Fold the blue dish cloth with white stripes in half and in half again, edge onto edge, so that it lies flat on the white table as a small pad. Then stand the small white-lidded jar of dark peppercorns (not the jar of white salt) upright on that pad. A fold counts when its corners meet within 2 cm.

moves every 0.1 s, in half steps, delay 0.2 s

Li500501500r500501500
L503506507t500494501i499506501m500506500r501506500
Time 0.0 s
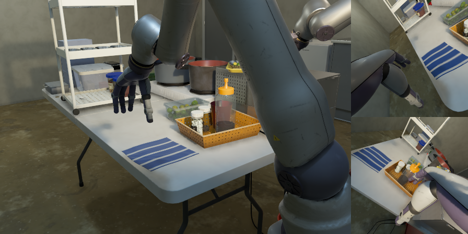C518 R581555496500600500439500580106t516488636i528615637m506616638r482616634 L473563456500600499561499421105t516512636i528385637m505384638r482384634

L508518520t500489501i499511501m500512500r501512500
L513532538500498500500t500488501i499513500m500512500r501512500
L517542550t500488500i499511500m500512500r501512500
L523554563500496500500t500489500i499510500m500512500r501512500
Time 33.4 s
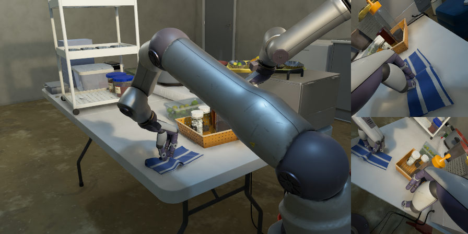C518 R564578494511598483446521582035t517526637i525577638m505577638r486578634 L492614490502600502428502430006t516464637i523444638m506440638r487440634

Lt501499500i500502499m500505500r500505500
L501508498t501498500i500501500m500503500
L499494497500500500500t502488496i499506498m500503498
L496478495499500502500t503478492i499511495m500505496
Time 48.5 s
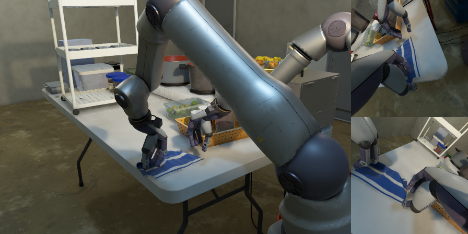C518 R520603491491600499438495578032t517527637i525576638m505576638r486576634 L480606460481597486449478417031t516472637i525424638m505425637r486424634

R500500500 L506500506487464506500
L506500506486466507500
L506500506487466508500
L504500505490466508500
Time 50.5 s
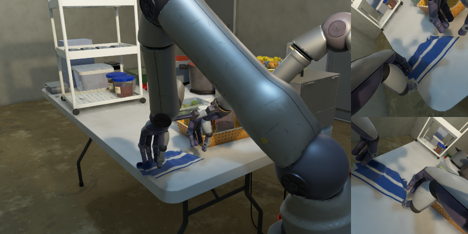C518 R520603491490600498438495578032t517527637i525576638m505576638r486576634 L485605462493599487545491411031t516472637i525424638m506425637r486424634

L503500499515474503500
L503500499512482501500
hold
hold
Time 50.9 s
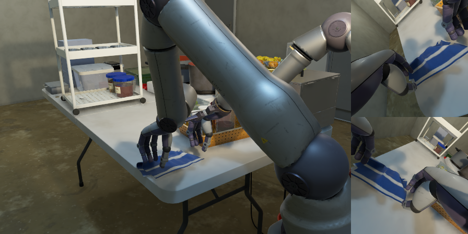C518 R520603491490600498438495578032t517527637i525576638m506576638r486576634 L486604462493600498562503422031t516472637i525424638m505425637r486424634

hold
R499514497 L501516498500498500500
R499528494 L502530497
R497534498 L501534498
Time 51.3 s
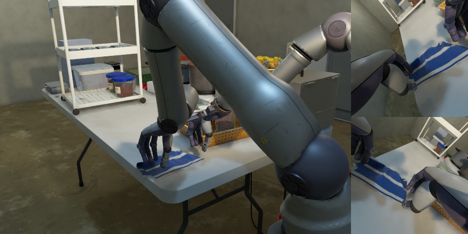C518 R520603491490600498438495578032t517527637i525576638m505576638r486576634 L486605462493600500564504423031t516472637i525424638m506425637r486424634

R494528501 L496528502
R493526507 L493524507
R493522510 L492522509
R493520510 L492520509
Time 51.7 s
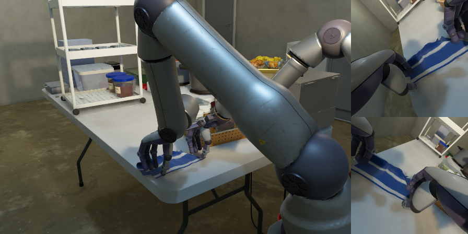C518 R519610490491600498438495578032t517527637i525576638m506576638r486576634 L485611462494600500564504423031t516472637i525424638m506425637r486424634

R492516509 L493516507
R494508506 L496508507
Rt500501500
L500510500
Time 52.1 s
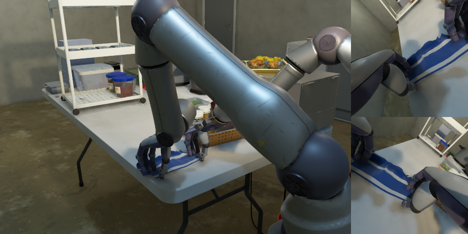C518 R517613493490600498438495578034t517526637i525576638m506576638r486576634 L484614464494600499564504423033t516474637i525424638m506425637r486424634

Rt500502500
Rt500504500i500498500m500497500r500497500 Lt501494499i500502500m500502500r500504500
R500510500t500506500i500496500m500495500r500495500 Lt501492499i500504500m500504500r501506500
Ri500496500m500495500r500495500 Lt501493500r501506500
R499512502t500506500i500496500m500495500r500495500 Lt501494500i500504500m500504500r501506500
R497512501t500507499i500496500m500495500r500495500 Lt501494500i500504500m500504500r501506500
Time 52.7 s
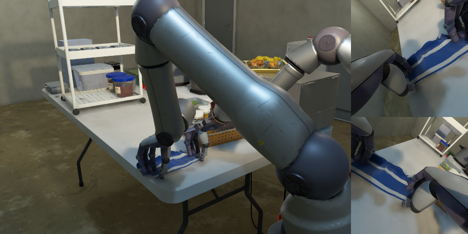C518 R517613492490600498438495578031t517526637i524574638m505573638r486574634 L484614464494600499564503423031t516474637i524426638m505427637r486427634

Ri500496500m500495500r500495500 Lt501493499i500504500m500504500r501506500
Rt500507499i500496500m500495500r500495500 Li500504500m500504500r501506500
Rt500506500i500496500m500495500r500495500 Lt501492499i500504500m500504500r501506500
Ri500496500m500496500r500495500 Lt501493500i500504500m500504500r501506500
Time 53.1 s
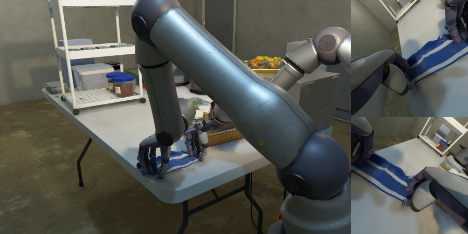C518 R517613492491600498438496578021t517530637i524569638m505567638r487567634 L484614464494600499564503423024t516472637i524431638m505432637r487435634

Rt500505500i500496500m500496500r500495500 Li500504500m500504500r501506499
Rt500507499i500496500m500496500r500495500 Lt501493499i500504500m500504500r501506499
Rt500508499i500495500m500496500r500495500 Lt501491499i500504500m500504500r500505500
Rt500508499i500495500m500496500r500495500 Li500505500m500504500
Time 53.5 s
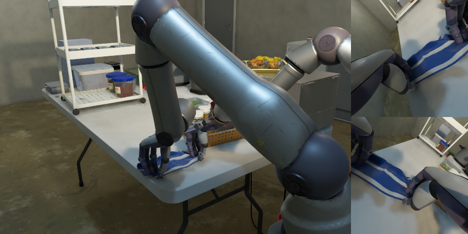C518 R517613492490600498438495578013t517533637i524564638m506561637r487561634 L484614464494600499564503423016t516469637i524436638m505437637r488443634

Rt500506500i500495500m500496501r500495500 Li500505500m500504500
Rt500505500i500495500m500497501 Lt501493500i500505500m500504501
Rt499506500i500495500m500497501 Lt501493500i500505500m500504501
Rt499507500i500495499 Lt501492499i500505499m500505500
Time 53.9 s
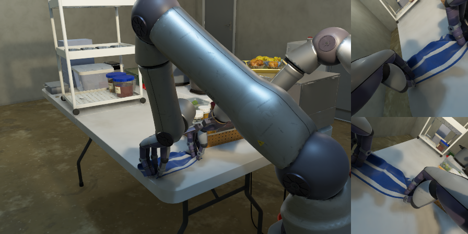C518 R517613493490600498438495578000t517540637i523558638m506555637r488555634 L484614464494600499564503423006t516464637i523442638m506442637r488447634

Rt500505499i500497499m500499500 Lt501490499
R501510498t501516495i499491497m500496498 L499508502t501491499
R497494501500500500500t502526490i499485494m500493496 L498492503t501490499
R493474503502500501500t503532487i498482492m500491496 L496474507t501493498i500501500
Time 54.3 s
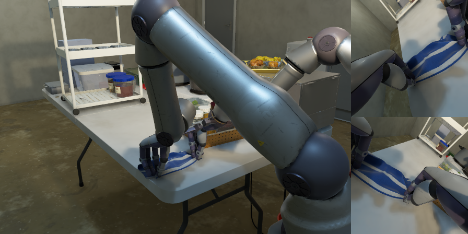C518 R517613493490600499438495578000t517540639i523556638m505553638r488553634 L484614464494600499564504423000t516461638i523446638m505447638r488448634

R493456507503500502500 L494458508t502484495i499508497m500505498
R494450508503500502500 L494450508t503474490i499514494m500508496
R493444507505500503500m500491495 L494444508t504468487i499518493m500510495
R494440506505500503500t503531487 L494438508
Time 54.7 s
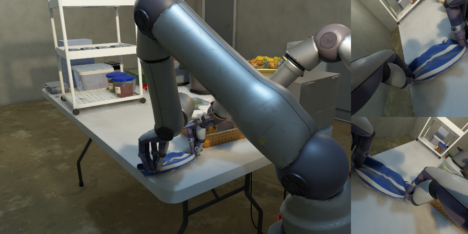C518 R516608493490599500438494578000t517541638i523555638m506553638r488553634 L483609465494600499564504423000t516459638i523444638m506446639r488448634

R496430507507500504500 L494430508
R497424505507500504500 L496422507
R498420499507500504500 L500418500
R504418493507500504500 L504418493
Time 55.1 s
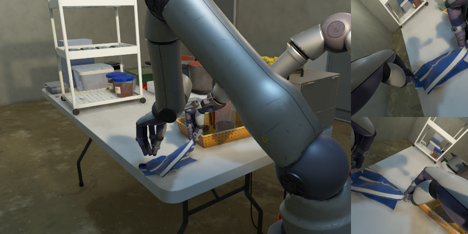C518 R515595495487599503438489578000t517542638i523555638m505553638r488553634 L482596467493600500564504423000t516454637i523447638m505448638r488448634

R513422485507500504500 L513422485t501499500i500498501m500496500r500496500
R518426476507500504500 L517424478
R519432475505500503500 L518432476
R517438478503500502500 L518440476t501497499i500501499
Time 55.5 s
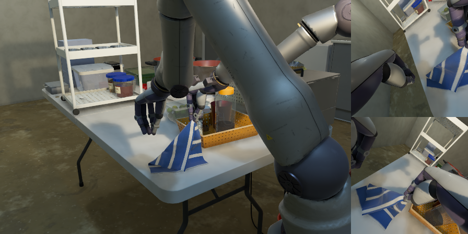C518 R516577494483598508439483577000t517542638i523555638m505553638r488553634 L483578466494600500564504423000t516455637i523446638m506447638r488447634

R514454483503500502500 L514454483t501496499
R511470488 L509468489t501497499
R504486493 L503484495t501497499
Lt501497499i500503499
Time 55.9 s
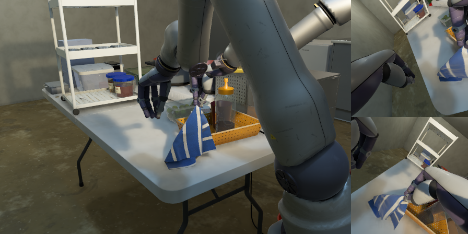C518 R520564489480597512439478576000t517542638i523555638m506553638r488553634 L486565461493600500564504423000t516455637i523443638m505444638r488444634

R500500500 Lt501496499m500501499
hold
hold
hold
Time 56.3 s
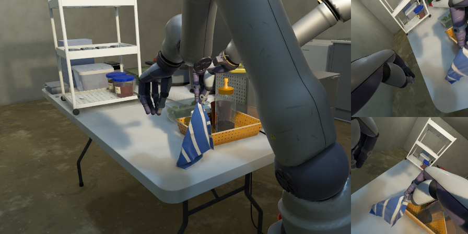C518 R520562488480597512439478576000t517542638i523555638m505553638r488553634 L487563460493600500564504423000t516454637i523443638m506444638r488444634

hold
hold
hold
hold
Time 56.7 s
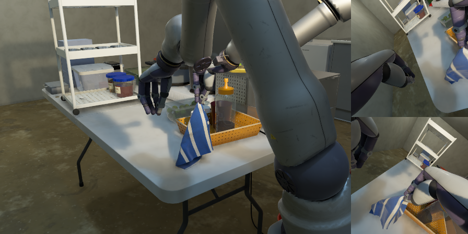C518 R520562488481597512439478576000t517542638i523555638m505553638r488553634 L487563460493600499564504423000t516454637i523443638m506444637r488444634

hold
hold
hold
Lt500497499
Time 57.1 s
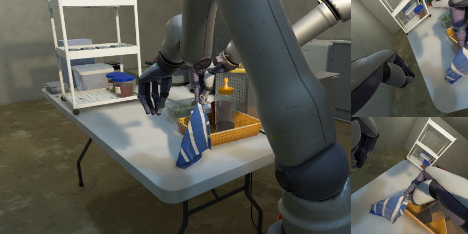C518 R520562488481597512439478576000t517542638i523555638m506553638r488553634 L487563460493600499564504423000t516454637i523443638m505444637r488444634

Li500502499
hold
hold
hold
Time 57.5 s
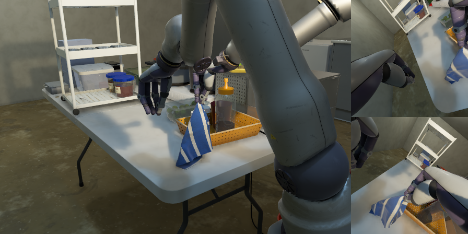C518 R520562488481597512439478576000t517542638i523555638m505553638r488553634 L487563460493600499564504423000t516454637i523443638m505444637r488444634

hold
Lt501496499
hold
hold
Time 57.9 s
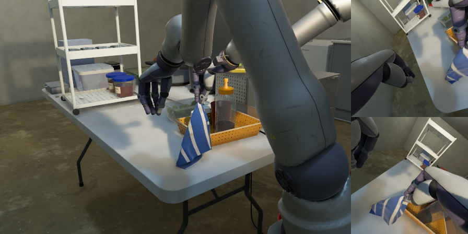C518 R520562488481597512439478576000t517542638i523555638m506553638r488553634 L487563460493600499564504423000t516454637i523443638m505444637r488444634

hold
Lt501497499
hold
hold
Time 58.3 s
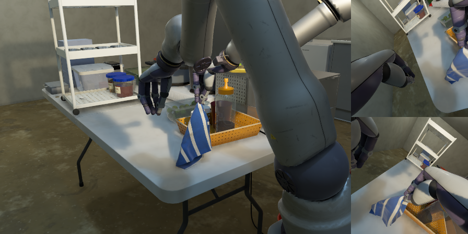C518 R520562488481597512439478576000t517542638i523555638m505553638r488553634 L487563460493600499564504423000t516454637i523442638m506444638r488444634

hold
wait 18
R504512491 Lr500499500
R509524480497502498500 Lt500504500i500496501m500494501r499493500
R513532473496504495500 Lt500516500i501485502m500483501r498483501
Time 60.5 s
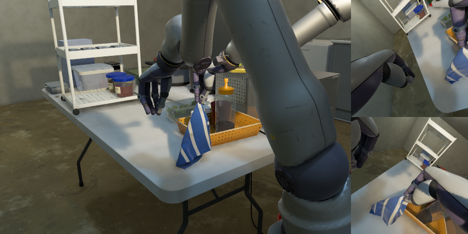C518 R520562488481597512439478576000t517542638i523555638m506553638r488553634 L487563460493600499564504423000t516454637i523442638m505444638r488444634

R515538471496504492500 Lt500519500i502477501m500480500r498479501
R513544477496502492500 Lt500519500i501485500m500487499r499486499
R512546489496502492500 L503502499i501492498m500491499r499492499
R509546511498502492500 L512508493499498497500t500505500
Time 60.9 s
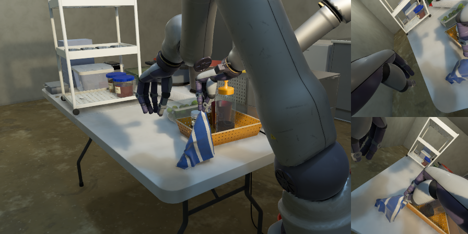C518 R523568483484598510440482578000t517542638i523555638m506553638r488553634 L487563460493600499564504423021t516466637i524428640m505429638r486428635

R504542529500500493500 L521516490498496496500i500499499
R502538537501498496500 L529522488498496496500
R502536540501496496500 L532524488498496496500
R508534539501496496500 L533526491497496493500
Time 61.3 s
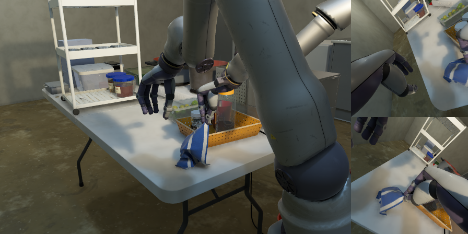C518 R525578484490599509440487579000t517542638i523555638m506553638r488553634 L489564459495600499565502424040t516477637i525421638m506421637r486420634

R515534539501498496500 L534528496497496493500
R525532534 L539536502
R536530529501498498500 L545542511500496500500
R545526526502498497500 L551548517500496500500
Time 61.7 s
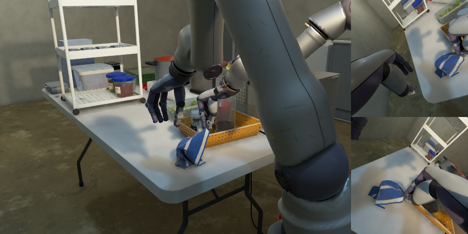C518 R527586493493599509438489578000t517542638i523555638m506553638r488553634 L497570457499600497568499427040t516477637i525421638m505420637r486420634

R547526524 L553550521500496500500
R548526522499498497500 L555552525500496500500
R548526522499498497500 L553552526501496498500
R548524522499498497500 L549550523501496498500
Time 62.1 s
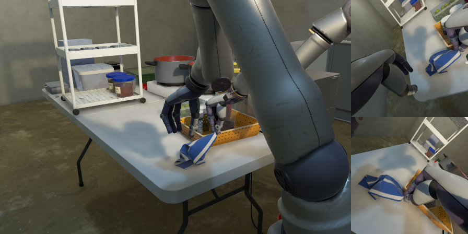C518 R536592499495599510437489577000t517542638i523555638m505553638r488553634 L508580460499600497570499429040t516477637i525421638m506420637r486420634

R548526522499498497500 L544544520500496500500
R548526522499498497500 L535532516
R548526522501498496500 L524522511
R548524522 L511512505
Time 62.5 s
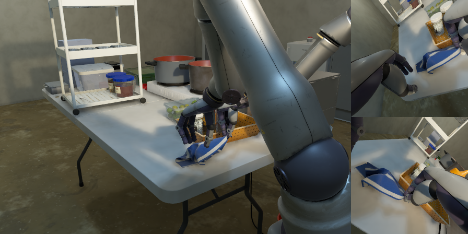C518 R546598504497599510435491576000t517542638i523555638m506553638r488553634 L519591466499600497572499431040t516477637i525421638m505420637r486420634

R544524520501498498500
R535518516 L500500500
R524514511499500497500
R513508506
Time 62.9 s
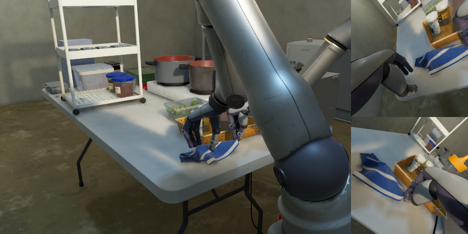C518 R557603509499599511434491575000t517542638i523555638m506553638r488553634 L522594467499600497572499431040t516477637i525421638m505420637r486420634

hold
hold
hold
hold
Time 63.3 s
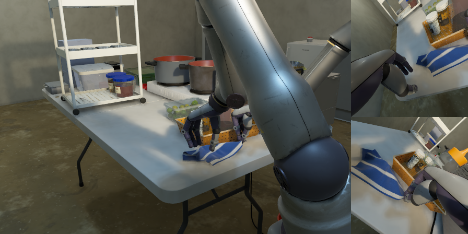C518 R560605510500599510434492575000t517542638i523555638m505553638r488553634 L522594467499600497572499431040t516477637i525421638m506420637r486420634

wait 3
R500500500497500501500 L505510511503502499500t501496500i500503500m500503500r500503500
R500500500494498501500 L509520526506504502500t501492499m500501500
R501500503493498503500 L513530538511506505500t500497500i500502500
R501498503493500503500 L515536546516510506500t500495499i500503499m500501500
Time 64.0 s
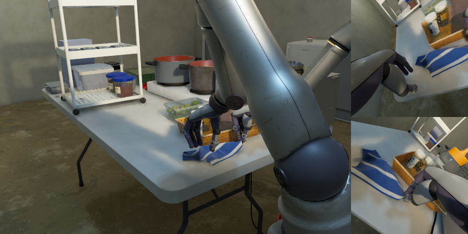C518 R560605510500600509434493575000t517542638i523555638m506553638r488553634 L522595469499600498572500430036t516475637i525422638m505422637r486421634

R501498503492500502500 L517540550517512504500t500502500i500501500
R500500500492500502500 L517542550517510504500
L514538541512508503500
R500500500 L510532528509506501500
